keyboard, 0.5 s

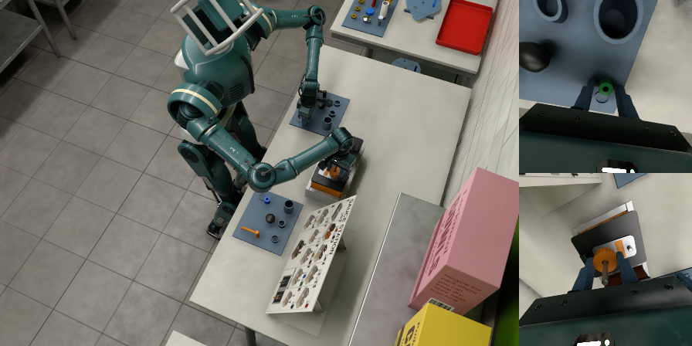R 253 1519 913, 1 100 1, -83 0 56, 39. L 173 1657 1250, 0 100 -1, -41 -1 -91, 38. Base. Camera 1679, -1 86 51, 100 2 0

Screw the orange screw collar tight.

R> z21
